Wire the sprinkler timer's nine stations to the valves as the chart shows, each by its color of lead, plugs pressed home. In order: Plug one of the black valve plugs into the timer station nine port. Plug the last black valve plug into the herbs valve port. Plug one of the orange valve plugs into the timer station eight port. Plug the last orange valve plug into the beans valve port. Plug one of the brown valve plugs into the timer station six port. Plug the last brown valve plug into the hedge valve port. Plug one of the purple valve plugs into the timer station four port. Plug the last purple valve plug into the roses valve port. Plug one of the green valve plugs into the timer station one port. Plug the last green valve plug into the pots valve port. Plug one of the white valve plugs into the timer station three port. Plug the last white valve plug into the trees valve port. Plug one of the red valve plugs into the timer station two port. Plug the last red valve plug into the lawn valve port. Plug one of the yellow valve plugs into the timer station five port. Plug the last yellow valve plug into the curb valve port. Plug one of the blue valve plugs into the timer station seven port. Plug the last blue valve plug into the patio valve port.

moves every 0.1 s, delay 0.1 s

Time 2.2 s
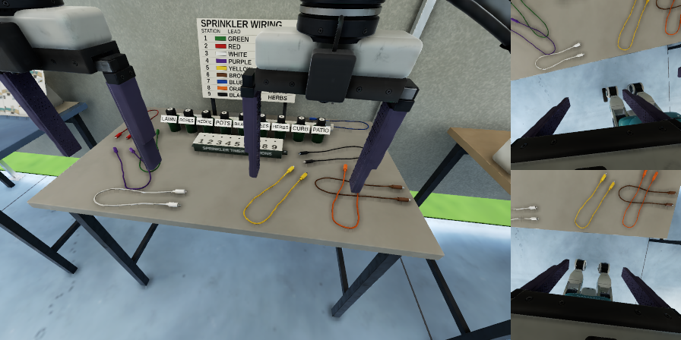C541 R517552304501600500598500479128e582518284 L447548312500600501598500479128e389487266 E512542

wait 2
L499500501
L497499501501499500500
L494498501501498500500
L491498502501498499500e496500492
L490498503502498499500e495500490
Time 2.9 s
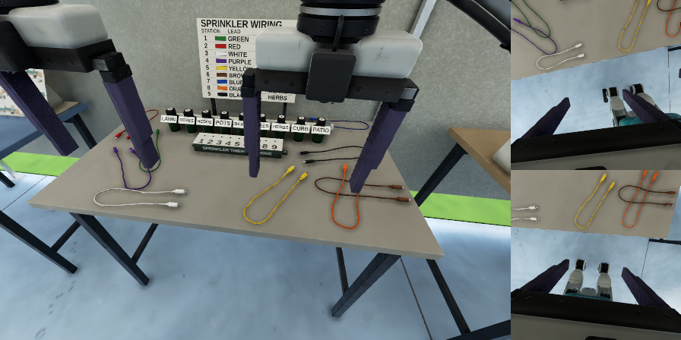C541 R517552304501600500598500479128e582518284 L446548312500600502598500480128e388488265 E512542

L488497503502497499500e494502489
L486496503502496499500e493503488
L484496504503496498500e492503487
L483496503503496498500e491504486
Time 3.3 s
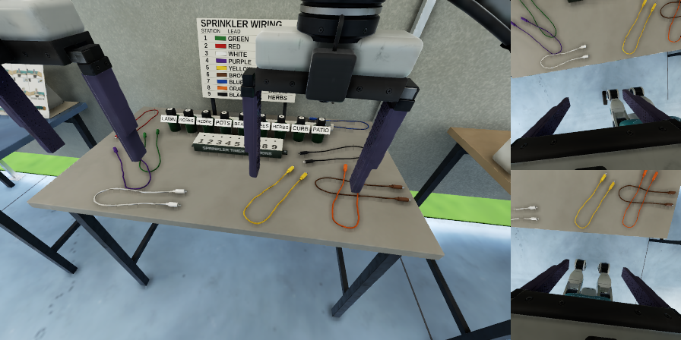C541 R517552304500600500598500479128e582517284 L440546313502600504599498485128e385488260 E512542

L481497503503496498500e490506485
L480498503503495498500e490508484
L479498503503495497500e489509483
L478499502503495496500e489510483
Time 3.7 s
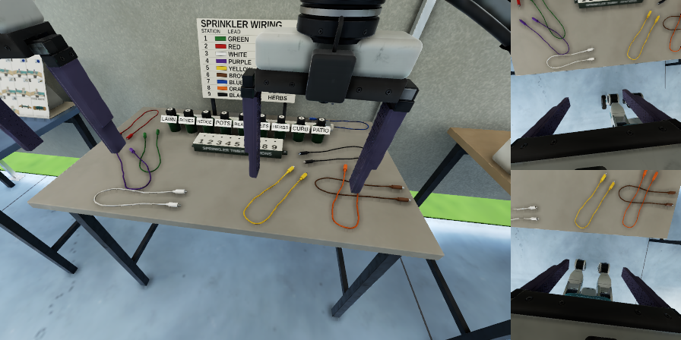C541 R517552304500600500598500479128e582518284 L433545315505599509599495490128e380492253 E512542

L478500501503496496500e489512483
L479502501503496496500e489514484
L480503501503496496500e489516485
L481505501502497495500e489518486
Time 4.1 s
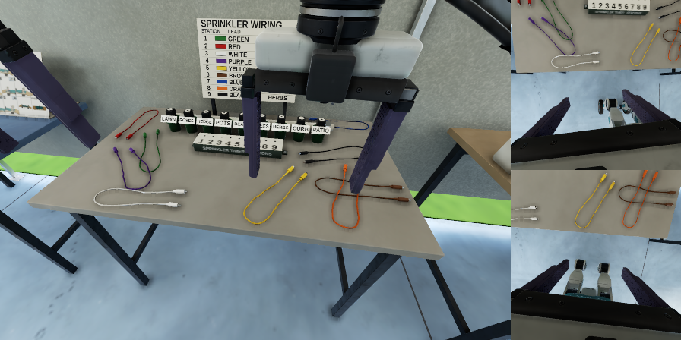C541 R517552304500600500598500479128e582518284 L424545315511598514599489497128e375498246 E512542

L482506500502498494500e490519487
L485508501502498494500
L488510501502499494500
L490511502502500495500
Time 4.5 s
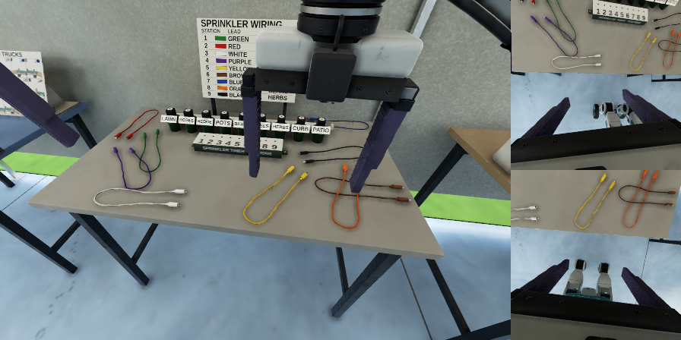C541 R517552304500600500598500479128e582518284 L415548316521596519598478501128e369507240 E512542

L493512503502501495500e492523496
L497513504502502494500e492526500
L500514505502503494500e493527503
L503513506502504495500e494526505
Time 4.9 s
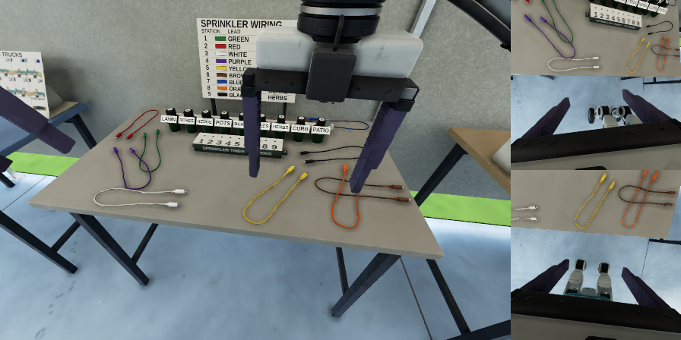C541 R517552304500600500598500479128e582518284 L412553317531593522595469498128e366518238 E512542

L506513507502505496500e496522508
L509512508502506496500e497521510
L511511508503507497500e498521513
L512510509503508498500e499517515
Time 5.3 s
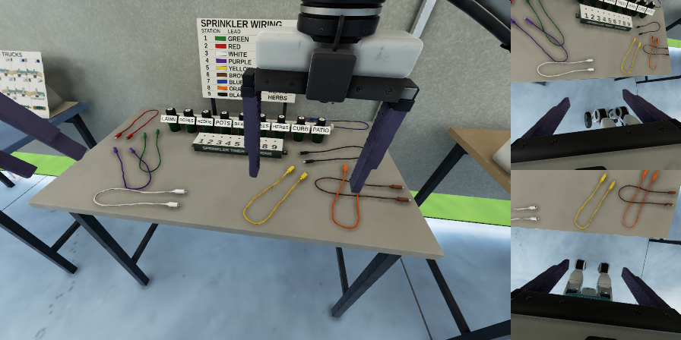C541 R517552304500600500598500479128e582517284 L415559320540589522592462490128e364528241 E512542

L514509509503508498500e500513516
L516507509503508499500e500512518
L516505509503508500500e501508518
L516504509503509501500e502504518
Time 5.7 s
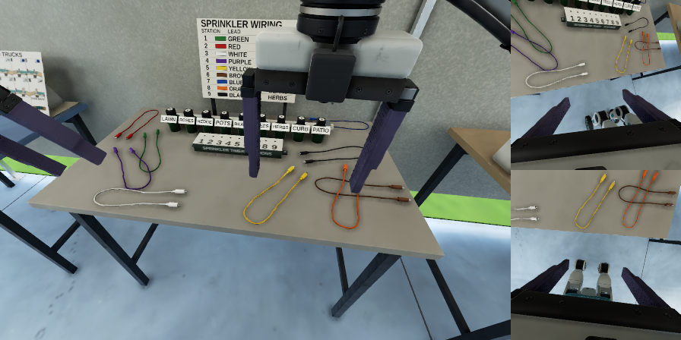C541 R517552304501600500598500479128e582518284 L420563324544587521589460478128e364535248 E512542

L515504509503509502500e502503518
L514503509504508503500e503501516
L513500509504508504500
L511500507504508504500
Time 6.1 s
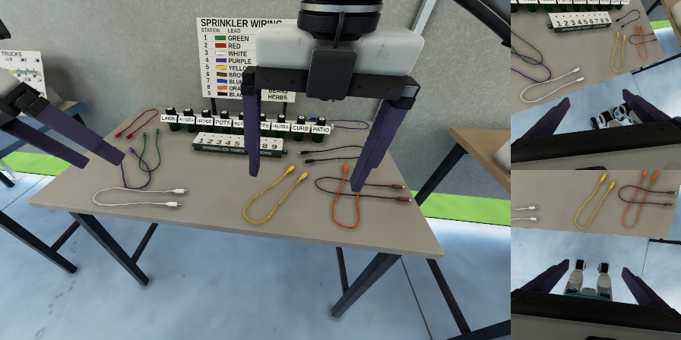C541 R517551304501600500598499479128e582517284 L427564328545587519586463465128e365536256 E512542

L509500507504507505500e503495513
L508499507504506505500e504495513
L506498507504506505500
Re500501499 L504497507504506506500e503488507
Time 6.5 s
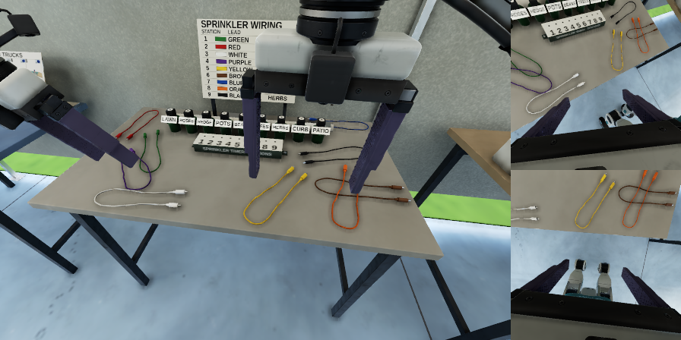C541 R517552304501600500598500479128e582518284 L431565331541589519584472453128e367535262 E512542

Re499500500 L502496507504505506500e503483504
L501495507505505507500e503482503
L499494507505505508500e504482505
L497493507504504508500e503482503
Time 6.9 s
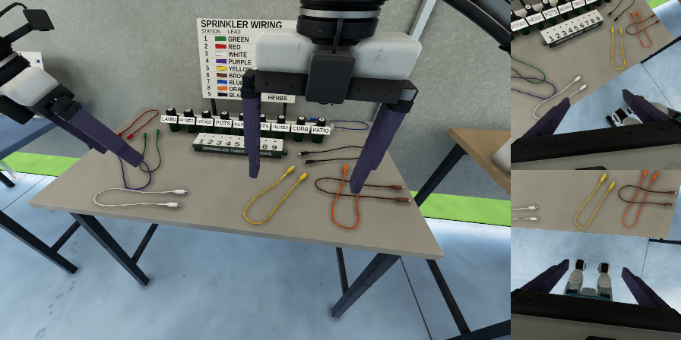C541 R517552304501600500598499479128e582518284 L434564334536591521581481445128e368532265 E512542

L497496505503502506500e503488503
L497498504503502505500e502491501
L497497504503502504500e502492501
L497496503502501504500e501493500
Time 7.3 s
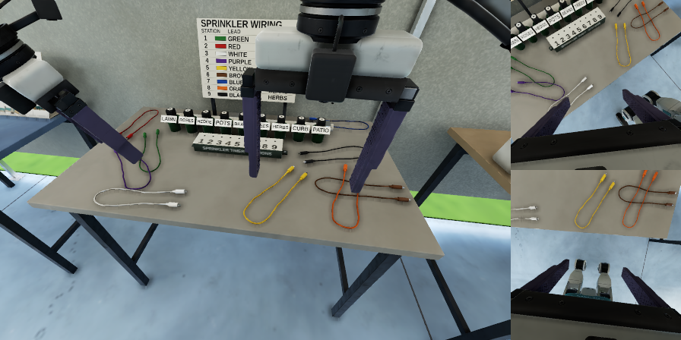C541 R517552304501600500598499479128e582517284 L432561337527593524580492440128e370525266 E512542

L496497502501501503500e502493501
L497498502501501503500e500496499
L498498502501500502500e500497499
L498498501501500502500e501496500
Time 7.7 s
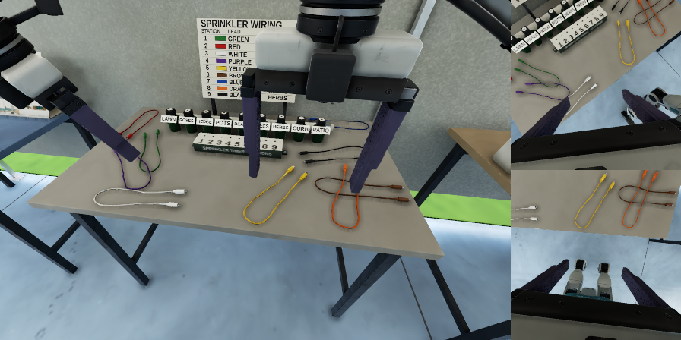C541 R517552304501600500598500479128e582517284 L431560338523594526579498438128e370523266 E512542

Le500498499
hold
hold
L500500501
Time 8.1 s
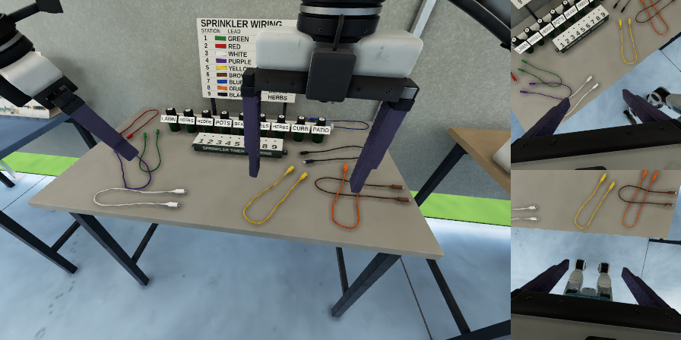C541 R517552304501600500598500479128e582517284 L430559338522594527579500438128e370521266 E512542

hold
R498500499500501501500 L500500500
R495501497499502502500e502498499
R493501494498503504500e505495497
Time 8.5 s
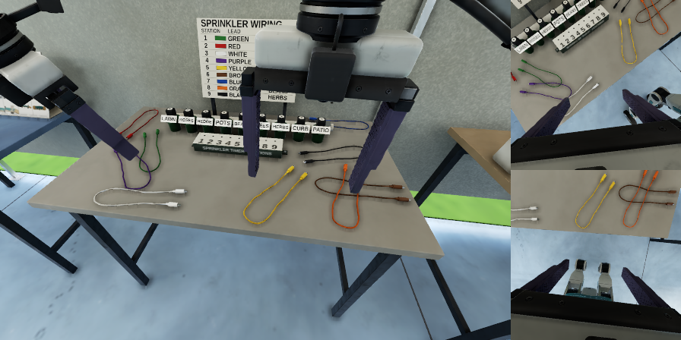C541 R517551304500600500598500478128e582517284 L430559338522594527579500438128e370521266 E512542

R491501492497504506500e507495496
R488501490496506507500e507496496
R485500488495508508500e508494495
R483499485493510509500e510493494
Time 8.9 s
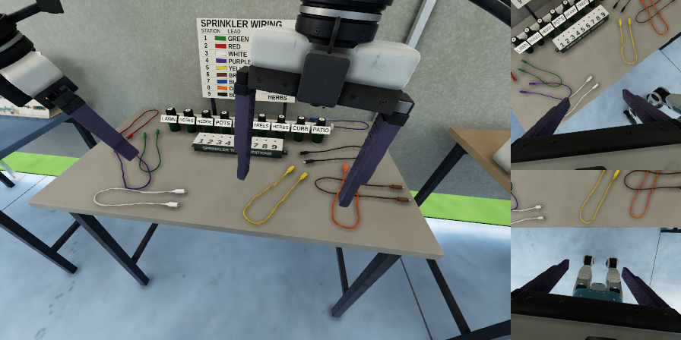C541 R513552300492600496596507472128e584515282 L430559338522594527579500438128e370521266 E512542

R481498483491512511500e511492493
R478497481490514512500e513492491
R476493480488516513500e514491490
R475489479485518514500e515491489
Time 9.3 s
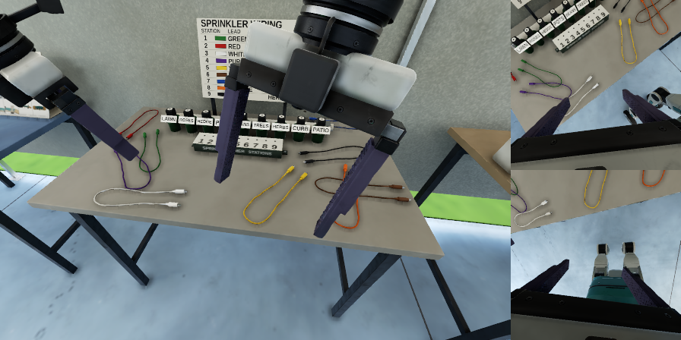C541 R503551292472595486585517450128e589512279 L430560338522594527579500438128e370521266 E512542

R474485480482521515500e516490487
R472480482480524516500e517489485
R472474486477526516500e518490484
R473469492474529517500e518491483
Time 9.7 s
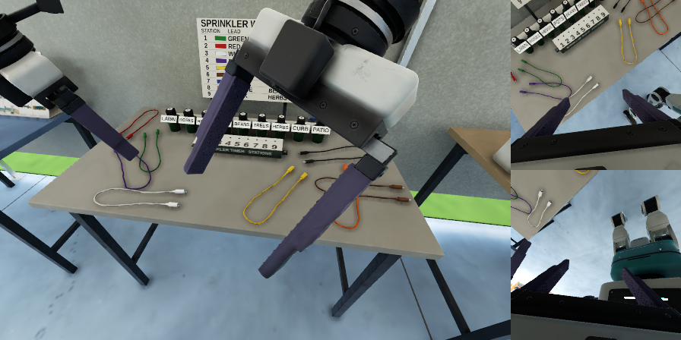C541 R491543284445580475559516421128e596507273 L430560338522594527579500438128e370521266 E512542

R475465500472531517500e519492482
R479461509469533518500e519492480
R484458520466535519500e520493479
R492457532464537520500e520494477
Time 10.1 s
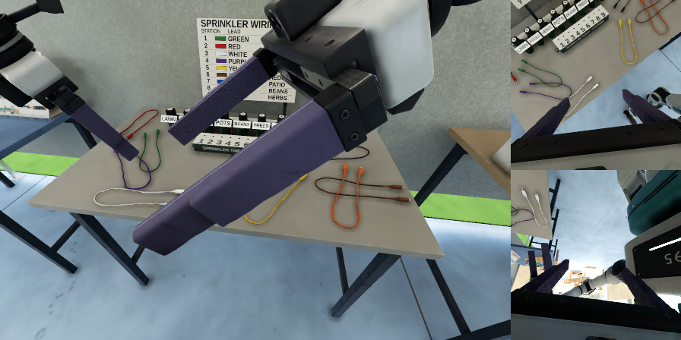C541 R482530284420555478519489402128e603502265 L430560338522594527579500438128e370521266 E512542

R502459543463538521500e519495476
R514463553461539522500e519496475
R527470561460540523500e518497475
R541479566460541524500e517499475
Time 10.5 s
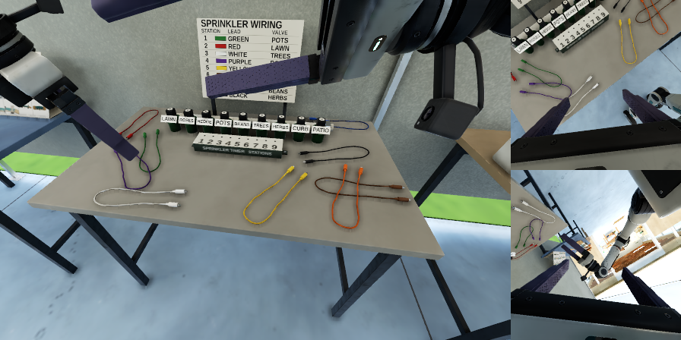C541 R484511306403519515476429434128e611499255 L430560338522594527579500438128e370521266 E512542

R555490567460541526500e516500475
R569501564461541527500e516501474
R581512558463542527500e515503474
R591521548466542527500e514504474
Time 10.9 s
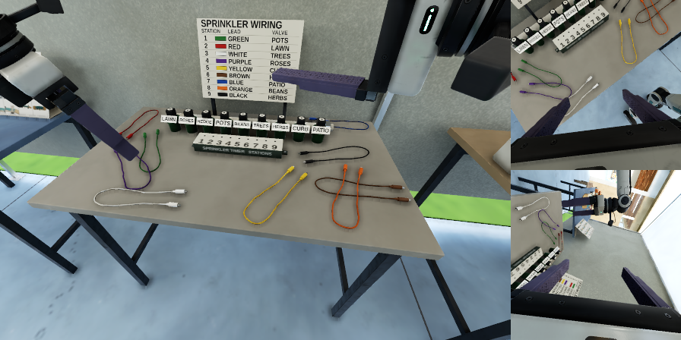C541 R511509334424508565491400502128e619499243 L430560338522594527579500438128e370521266 E512542

R598528536469542526500
R601534523471542524500
R600538509473540522500
R595540496475537519500
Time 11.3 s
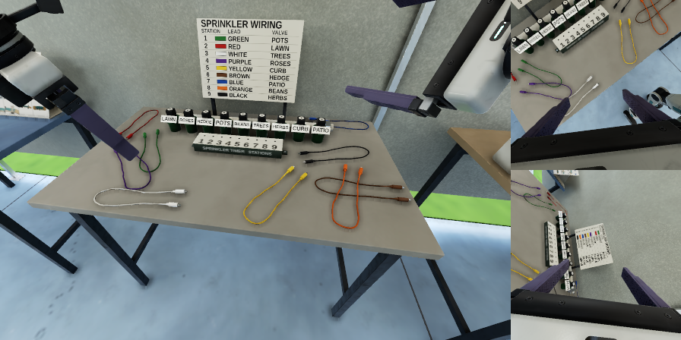C541 R549520347464521591537414535128e625502232 L430560338522594527579500438128e370521266 E512542

R588541484476535516500
R578539474476531514500
R566537466477526513500
R553533461478522512500
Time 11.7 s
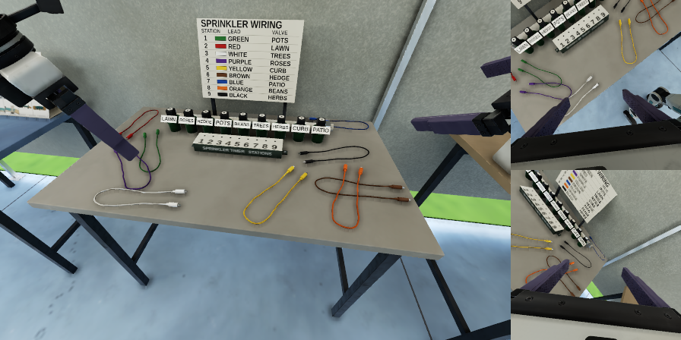C541 R591540338505555584579446531128e630508222 L430560338522594527579500438128e370521266 E512542

R540530458478517511500e504508485
R529525458479513511500
R520521459481509511500
R513517461483506510500
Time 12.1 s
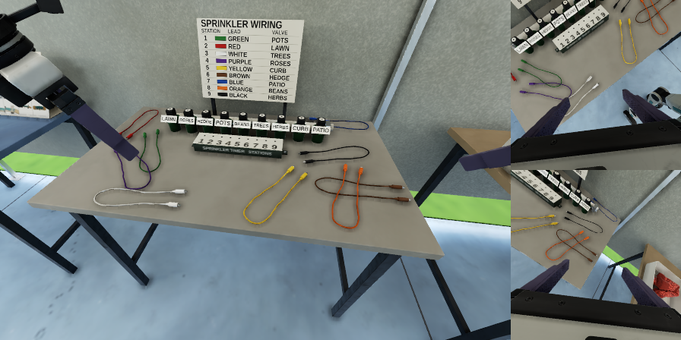C541 R606553320509580560593472523128e633514215 L430560338522594527579500438128e370521266 E512542

R508513465485504509500
R504509470487502509500
R501506475490500508500
R500504480492499506500
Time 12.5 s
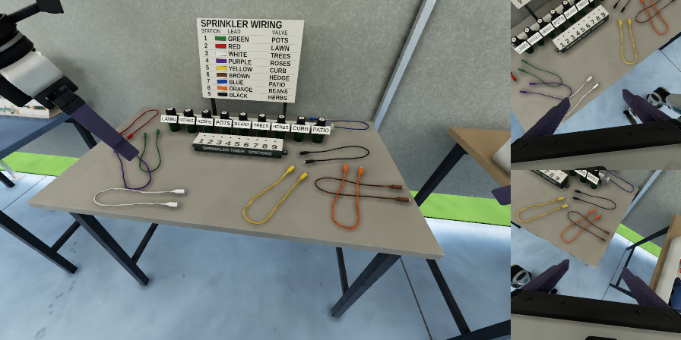C541 R609558304499591541597491522128e634520210 L430560338522594527579500438128e370521266 E512542

R499502485494500504500
R499501490496500503500
R500501495
hold
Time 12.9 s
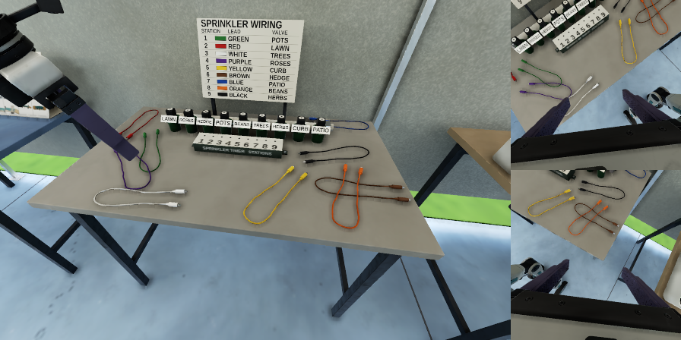C541 R609559299493594534597499523128e635522208 L430560338522594527579500438128e370521266 E512542

hold
hold
B500500502
B501500509
B503500521
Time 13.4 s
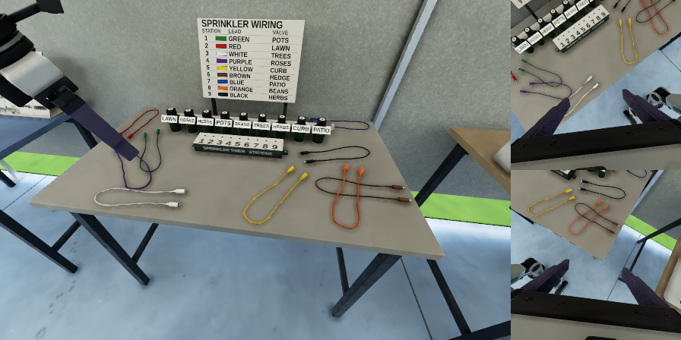C541 R609559298493594534597499523128e635522208 L430559338521594527579500438128e370521267 E512542

R499500501 B504500534
L499501500 B505500546
B507500556
R499499501 L499500500 B508501563
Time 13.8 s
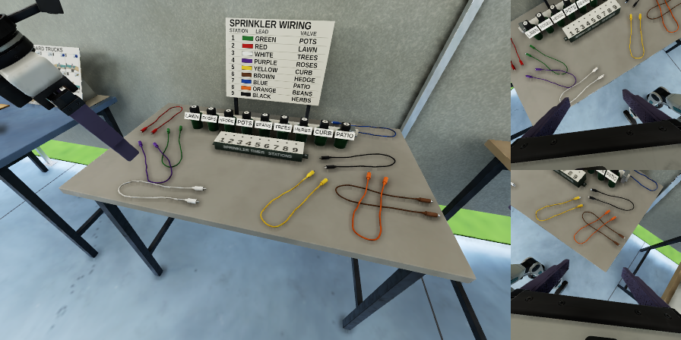C541 R609559298493594534597499523128e634522205 L430560338521594527579500438128e371522269 E512542

L499500500 B508501569
B509501573
B509500574
B509500573
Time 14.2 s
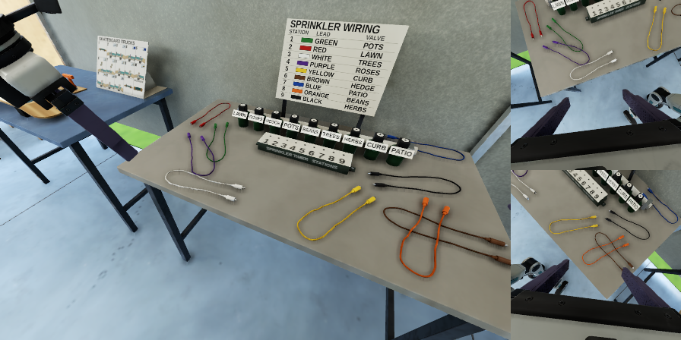C541 R608559299493594534597499523128e635522209 L430560338522594527579500438128e370522266 E512542

L500500500 B508501571
B508501566
B507500558
B506500548
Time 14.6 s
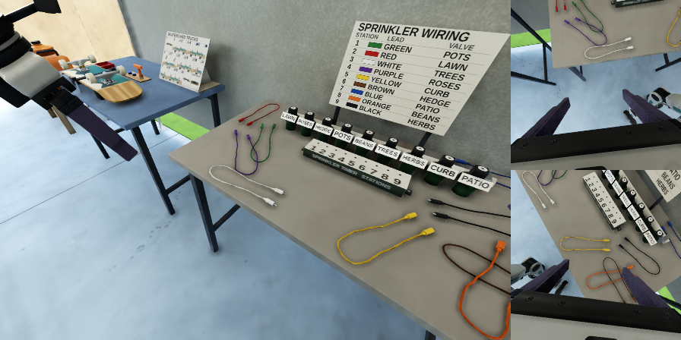C541 R609559299493594534597499523128e635522205 L430560338522594527579500438128e371522268 E512542

L501500500 B504500538
R500500499 L501500500 B503500527
B502500514
R502500499500500501500 L502500501 B504500504
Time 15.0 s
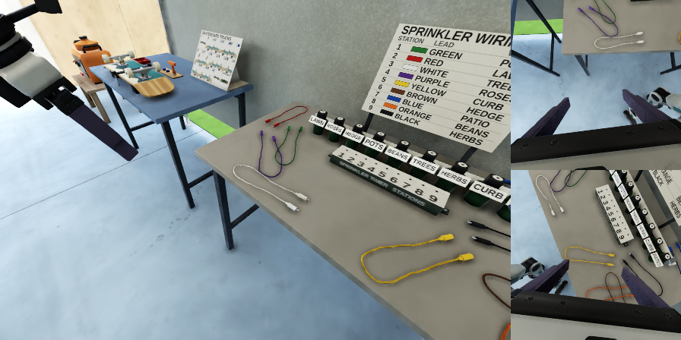C541 R609559299493594534597499523128e635522209 L430560338522594527579500438128e370522266 E512542

L501500501 B513500500
B527500500
B541500500
B552500500
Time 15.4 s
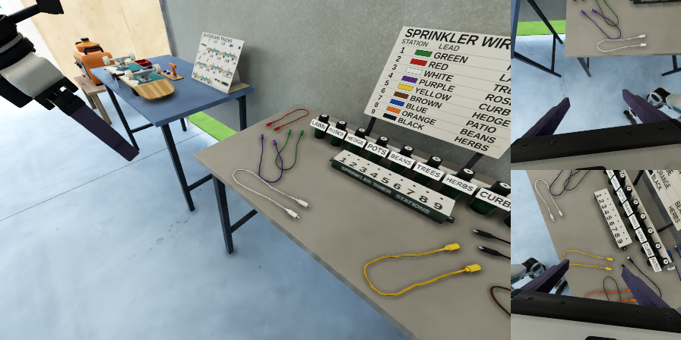C541 R609559298492594534597500523128e634522207 L430559339522594527579500438128e370522265 E512542

R500501501 B557500501
B559500501
B557500500
B550500500
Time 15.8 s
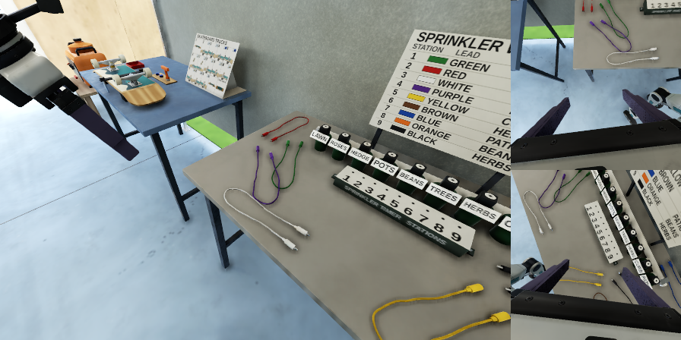C541 R609559298492594534597500523128e634522205 L430560338522594527579500438128e370521263 E512542

B540500501
B528500501
B514500500
B504500496
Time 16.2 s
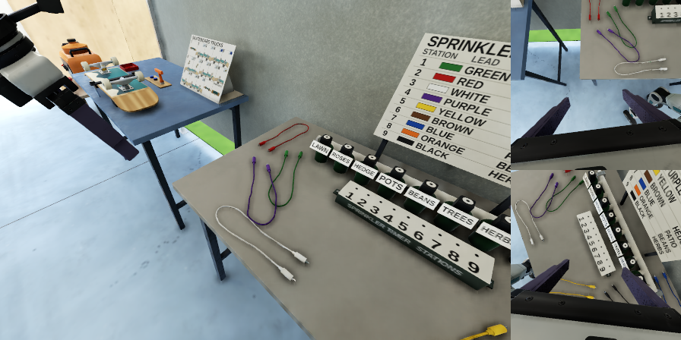C541 R609560298492594534597500523128e634522207 L430560338521594527579500438128e370521265 E512542

B501500486
B503500472
R501501500 L502500501 B506500459
L502500501 B508500448
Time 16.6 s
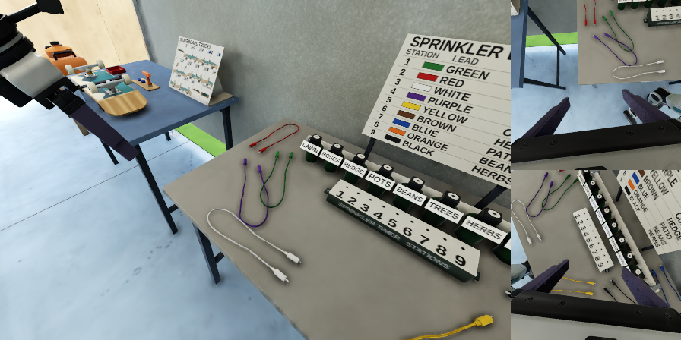C541 R609559298492594534597500523128e635522210 L430560338522594527579500438128e370521264 E512542

R501500499 B509500439
B510499432
B510499428
L501500501 B510499427
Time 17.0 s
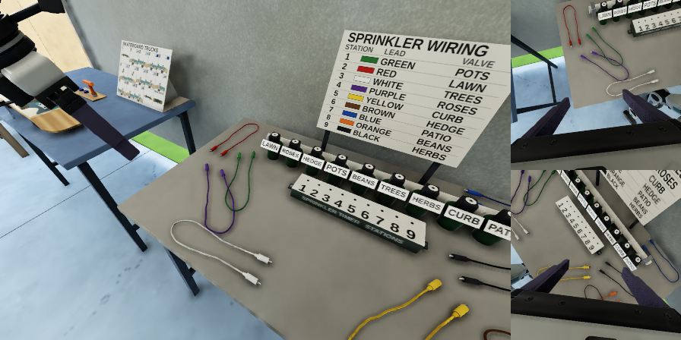C541 R609559298492594534597500523128e635523208 L431560338522594527579500438128e371521267 E512542

B510500429
B509500433
R500500500 B508499440
L500500499 B507499450
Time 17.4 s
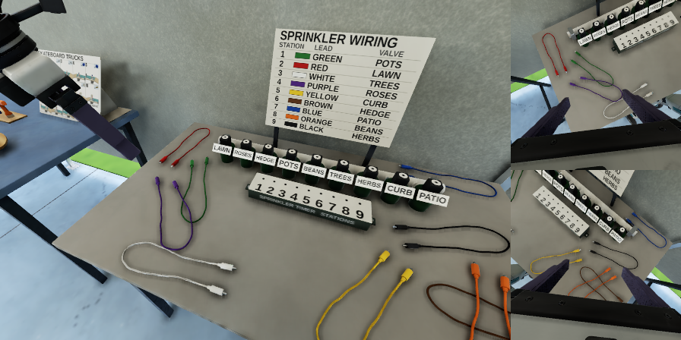C541 R609559298492594534597500523128e635523211 L431560339521594527579500438128e369521263 E512542

R500500500 B505500461
B503500474
L498500499 B502500487
R499500501 L498499499
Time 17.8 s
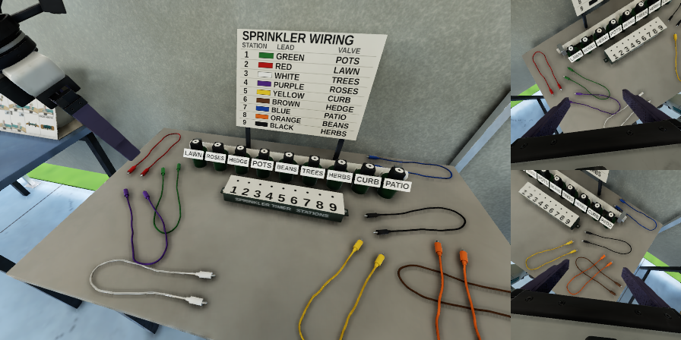C541 R609559298492594534597500523128e635523208 L431560338521594527579500438128e371521267 E512542

hold
hold
hold
hold
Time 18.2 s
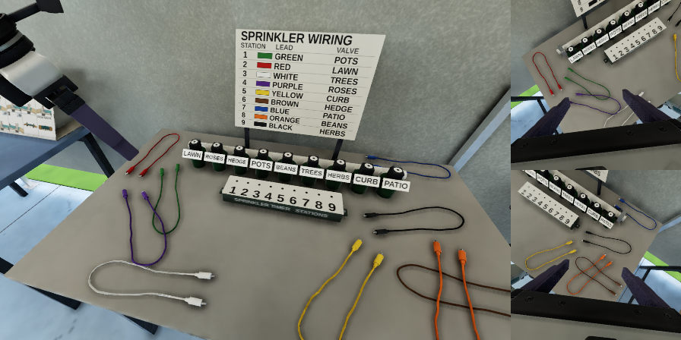C541 R609559298492594534597500523128e635522208 L430559338522594527579500438128e370521266 E512542

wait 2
E489507
E469519
E452530
E452531
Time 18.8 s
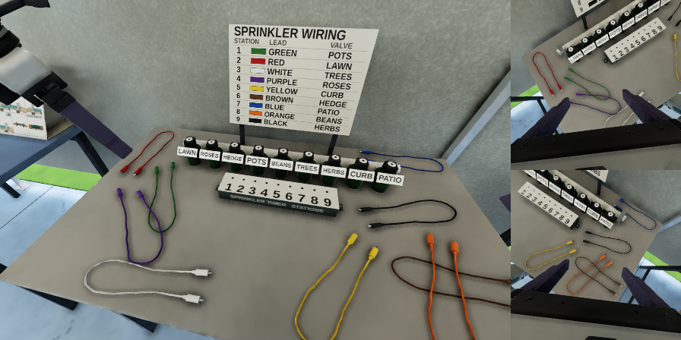C543 R606559303491594533596500528128e635522215 L425559335520594528581500442128e369521261 E510544

hold
hold
hold
hold
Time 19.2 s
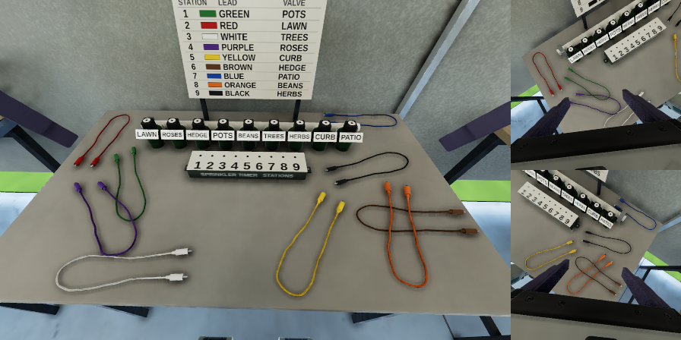C549 R592557321485594532590500543128e636520238 L409557323515594531590500456128e366519240 E500550

hold
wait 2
R498502502498503499470
R496505504496507498460
R494509508493512498460
